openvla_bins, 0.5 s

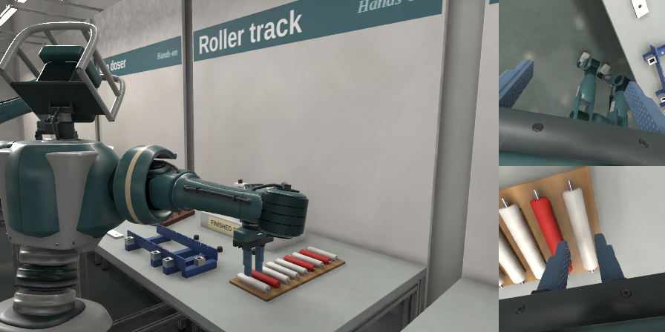R 11 285 995, -1 99 13, -73 9 -68, 31. L -680 -40 1282, 0 99 13, 100 0 0, 110. Base. Camera 468, 1 -99 -13

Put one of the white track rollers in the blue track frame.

127 153 130 127 128 130 71 128 128 128 128 128 128 255 128 128 128
